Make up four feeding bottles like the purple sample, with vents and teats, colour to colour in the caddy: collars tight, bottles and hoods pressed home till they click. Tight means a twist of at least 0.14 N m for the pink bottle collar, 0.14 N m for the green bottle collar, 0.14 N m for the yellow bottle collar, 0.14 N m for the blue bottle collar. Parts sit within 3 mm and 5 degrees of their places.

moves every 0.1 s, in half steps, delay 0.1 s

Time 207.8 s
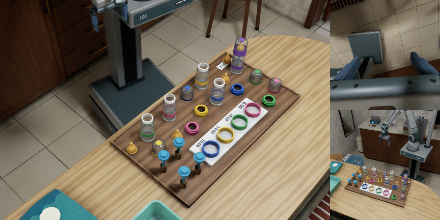C549 R452749571500600501418500443110e438645645

hold
B500500496
B500500486
B500500471
R498500500 B500500456
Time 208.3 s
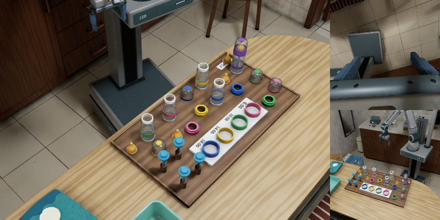C549 R449749571500600501416500446110e437645646

B500500444
B500500436
R500500502 B500500430
B500500426
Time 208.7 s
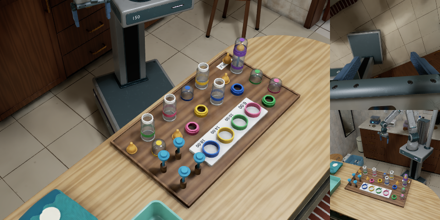C549 R430749577500600501407500463110e433645652

B500500425
B500500428
B500500433
B500500441
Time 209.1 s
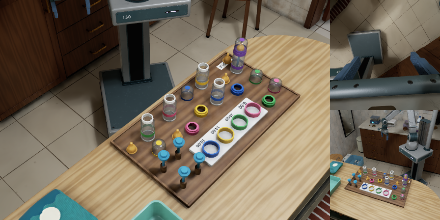C549 R411749587500600501401500483110e429645660

B500500452
B500500464
B500500478
R500500498 B502500492
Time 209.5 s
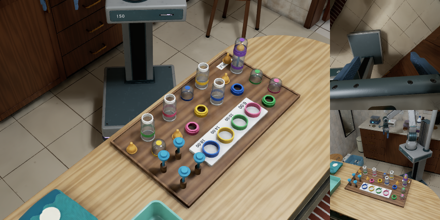C549 R401749595500600501400500495110e428645665

B511500500
B525500502
B540500501
B548500501
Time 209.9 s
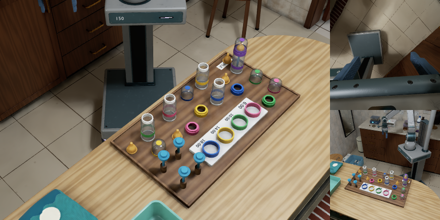C549 R402749585500600500400500495110e429645655

B549500500
B541500500
B528500500
R501498504 B512500501
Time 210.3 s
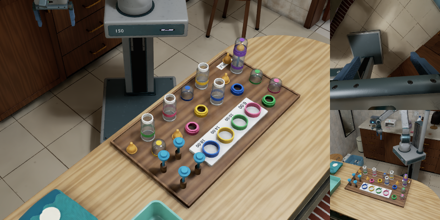C549 R403750566500600501400500495110e429645637

B503500507
B503500519
R500500498 B508500534
B512501546
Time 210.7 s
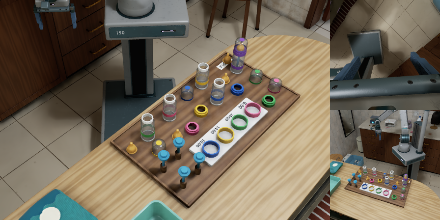C549 R407749561500600501401500490110e430645633

B514501556
R502500500 B516501564
B519501570
B520501574
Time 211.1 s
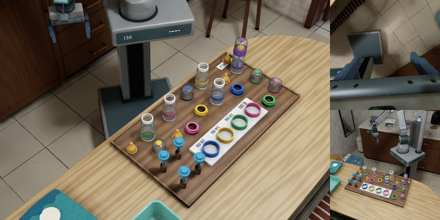C549 R424749544500600501404500472110e434645619

B520502577
B520502577
B520502574
B518501567
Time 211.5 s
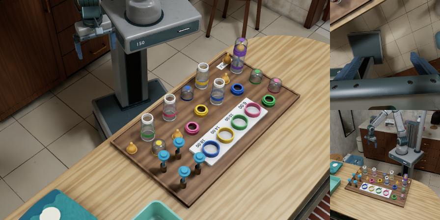C549 R450749528500600501413500450110e442645603

B516501561
B514501552
B511501542
B508501530
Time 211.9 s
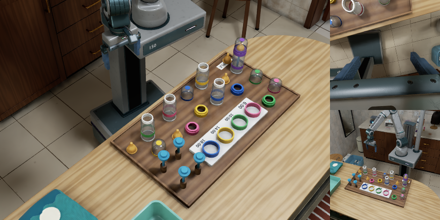C549 R470749520499600501422500437110e450645593

B505500517
R496500501
hold
hold
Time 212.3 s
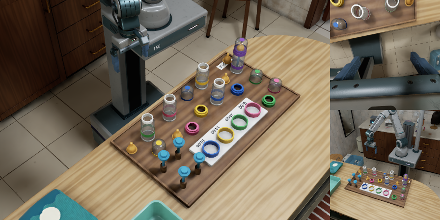C549 R473749519500600501424500435110e451645591

hold
hold
R507510483
R517524462
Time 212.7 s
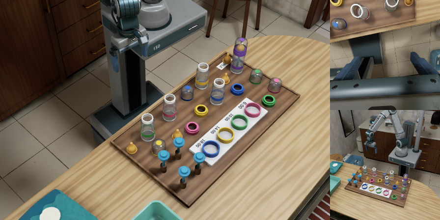C549 R474750518500600500424500435110e451646589

R526542446
R529554438500500500461
R531560436
R529562436
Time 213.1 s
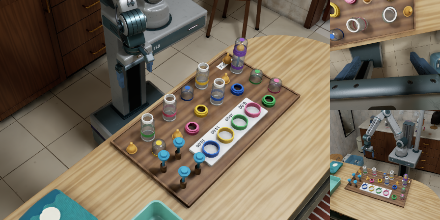C549 R480761505500600501424500435077e446655571

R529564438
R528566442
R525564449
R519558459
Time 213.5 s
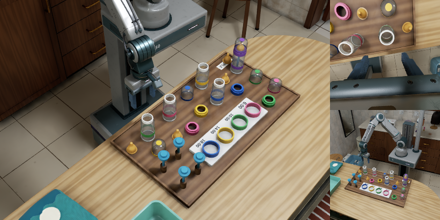C549 R486775492500600501424501435071e447666553

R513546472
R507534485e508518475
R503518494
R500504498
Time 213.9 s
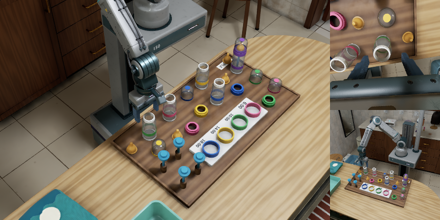C549 R488783488500600501424500435071e448672547

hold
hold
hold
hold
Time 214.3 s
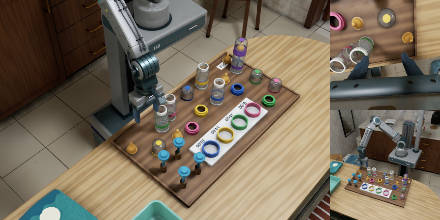C549 R488783488500600500424500435071e448672547

R507496505500514500500
R516492513500530500500e507490505
R538490527498544500500e513484508
R554492540498552500500
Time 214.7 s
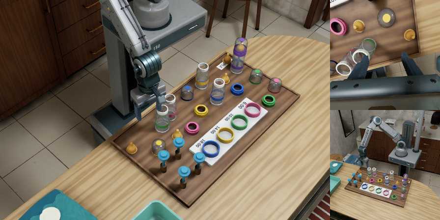C549 R492781491500600500413500451071e450669548

R554496542500552500500
R545502534500546500500e522488500
R527508521500536498500
R512508510500524498500
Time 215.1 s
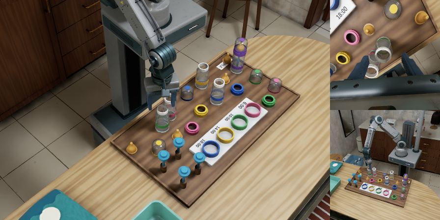C549 R501782499500600499401500483071e455666548

R506504503500512500500
hold
hold
R496526499e491520484
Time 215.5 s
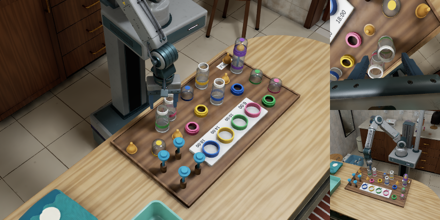C549 R501782499500600499401500489071e457665548

R496550499e479542470
R498560498e477550466
R498556500500500500489e477552468
R500542502
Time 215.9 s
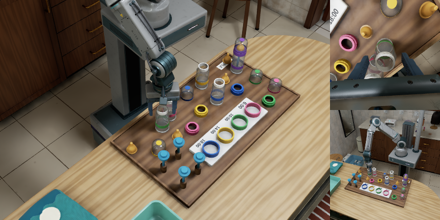C549 R501794499500600499401500488061e452675542

R500526500
R500510500500500500500
R500502500
hold
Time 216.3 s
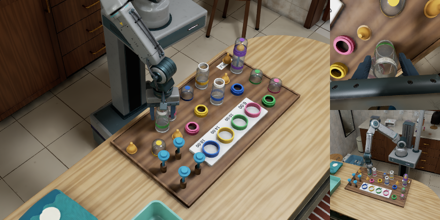C549 R501797499500600500401500489060e451678540

R500500500500500500480
hold
hold
hold
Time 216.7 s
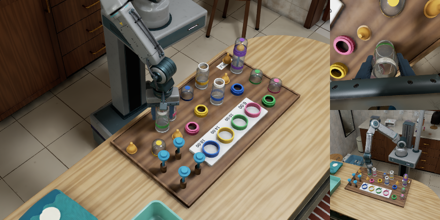C549 R501797499500600499401500488051e451678540

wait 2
R500474500
R500444500
R500416500
R500402500
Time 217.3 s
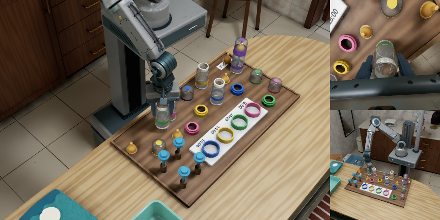C549 R501786499500600499401500488051e450672545

R502396500
R506400501
R530418501
R559442502
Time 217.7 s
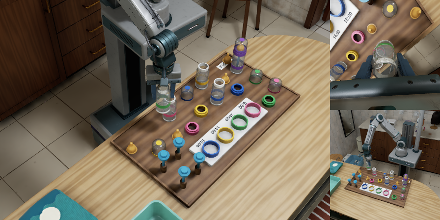C549 R503766499500600499401500489051e451663555

R585476500
R599502501
R603520501
R601526503
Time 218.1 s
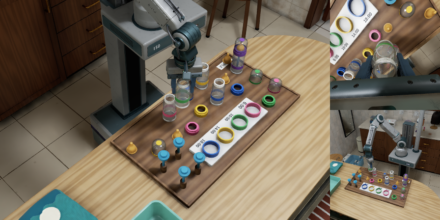C549 R523764499499600500401499488051e462664547

R599530505500500498500
R599532505
R599536503
R599540503
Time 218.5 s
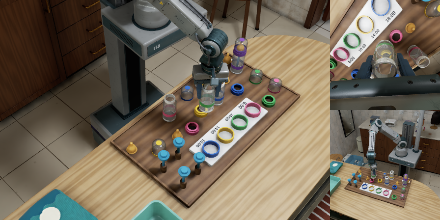C549 R545771500500600500401500489051e477670537

R597542502
R593544504
R583544504
R571542502e552552470
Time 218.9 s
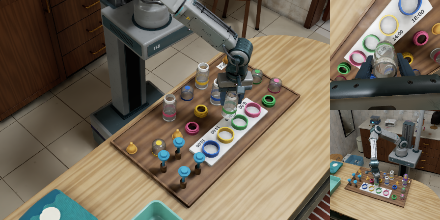C549 R565781501500600500401500489051e493680529

R550536502e535546475
R528530501500500500500e523530486
R512516500e511514494
hold
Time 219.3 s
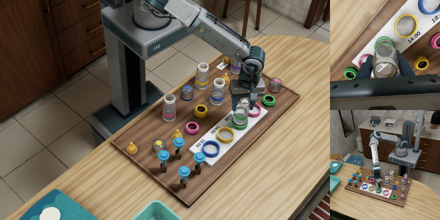C549 R572787501500600500401500489051e498687526

hold
hold
hold
R500508500
R500518502e496520489
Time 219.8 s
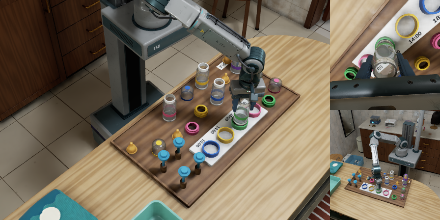C549 R572788501500600500401500489051e498687525

R500524502e494528485
R500522500e494524487
R500516500e497516491
R500512500
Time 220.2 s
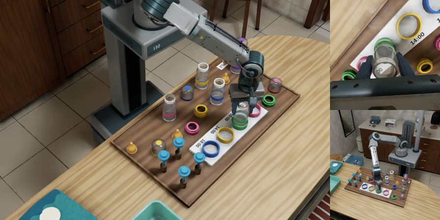C549 R572792501500600500401500489051e497692523

hold
hold
hold
R500500500500500500512
hold
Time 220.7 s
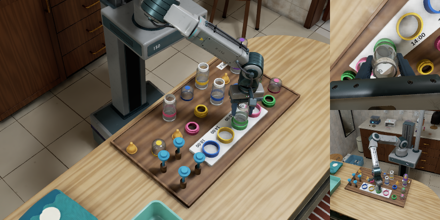C549 R572793501500600500401500489051e497693523

hold
hold
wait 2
R500476500
R500450500
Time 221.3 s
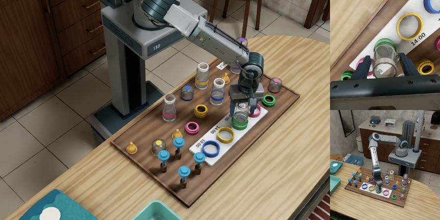C549 R572793501500600500401500489063e497692523

R497424504
R497414508
R483422530
R471440554500500500509
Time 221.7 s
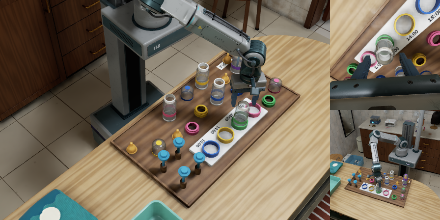C549 R572776503500600500401500489063e493682528

R460466570
R454492579
R454512581
R456526578
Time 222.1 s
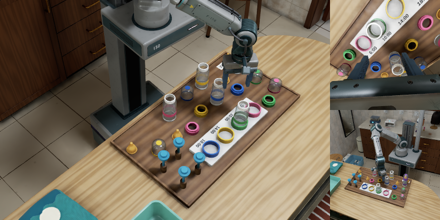C549 R563771518500600499401500488072e485671535

R460536568
R468542555
R480540533
R491532517
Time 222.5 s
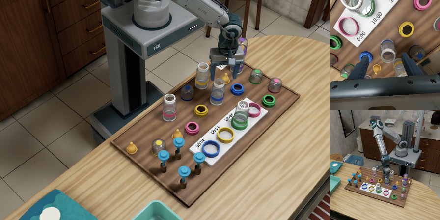C549 R555779532500600499401500488072e484669537

R497518508
hold
R500500500
hold
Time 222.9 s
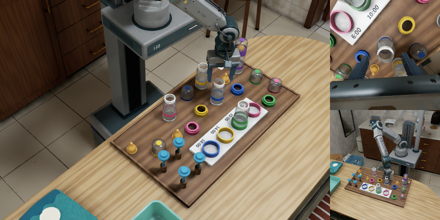C549 R554782533500600500401500488072e484670537

hold
hold
R498524500
R498548500
R498560500
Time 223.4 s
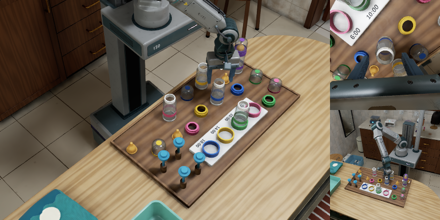C549 R554787533500600500401500488072e486672534

R500556500500500500489
R500540500
R500524500
R498510500
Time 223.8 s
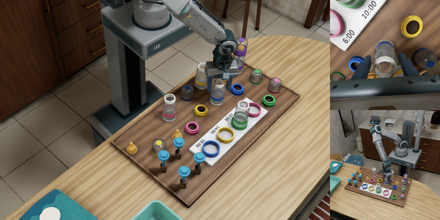C549 R554796533500600500401500488061e489677531

hold
hold
R500500500500500500480
hold
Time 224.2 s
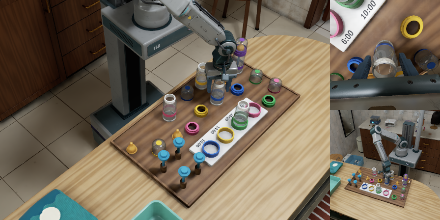C549 R554797533500600500401500488051e489678531

hold
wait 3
R501474496
R498448486
R492434462
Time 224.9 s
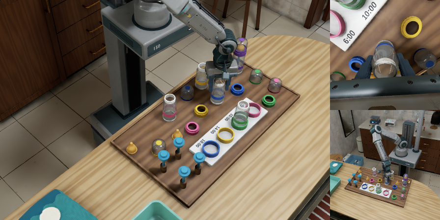C549 R554791532500600500401500489051e487675533

R488436437
R488446417
R486460406
R485474400
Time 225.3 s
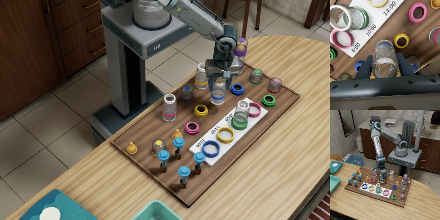C549 R551780515500600500401500488051e478674534

R483484398
R483492398
R483500398
R483508400
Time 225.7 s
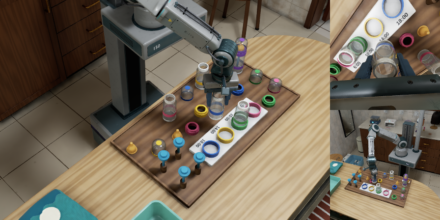C549 R548777493500600500401500489051e476682529

R482516402
R485526412
R488534427
R494536452
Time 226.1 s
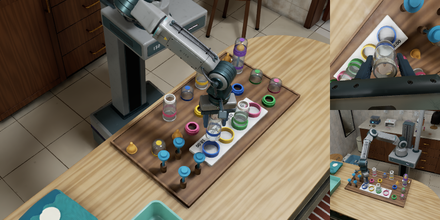C549 R544783474500600501401500489051e478693523

R498532475
R499518492
hold
hold
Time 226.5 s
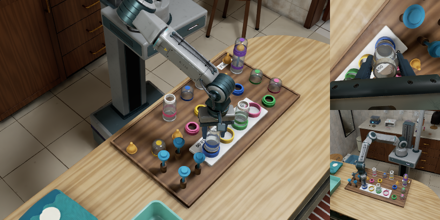C549 R544787470500600500401500489051e479697521

hold
R500500500
R500504500
R500514500
R500520500
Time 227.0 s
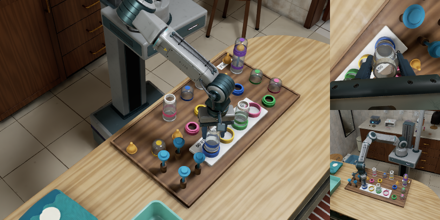C549 R544788470500600500401500489051e479697521

R500522500
R500520502
R500516502
R500510500
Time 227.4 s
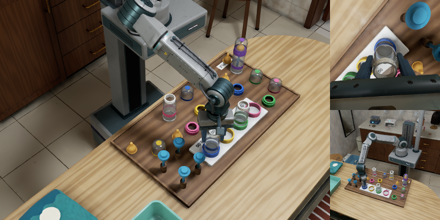C549 R544793470500600500401500489051e479700520

hold
hold
R500500500500500500511
R500498500
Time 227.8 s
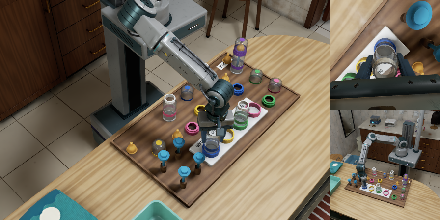C549 R544793470500600500401500489062e480700520

hold
hold
hold
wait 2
R500472500
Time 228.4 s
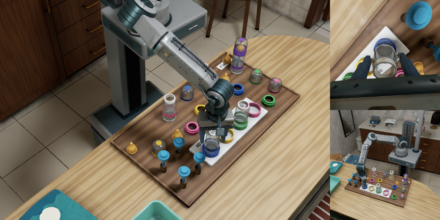C549 R544793470500600500401500489062e479700520

R500440500
R500412500
R497400504
R482414523
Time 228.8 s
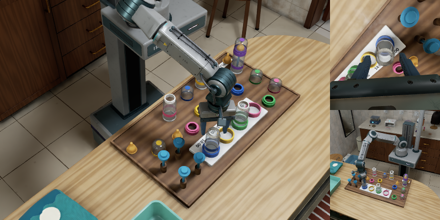C549 R544776471500600500401500489062e478691524

R459440548502500500509
R442474567
R432502578
R427516585
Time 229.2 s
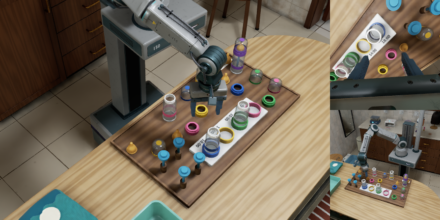C549 R532769484500600500401500489071e466679533

R427522585
R429526583
R431532582
R437534574
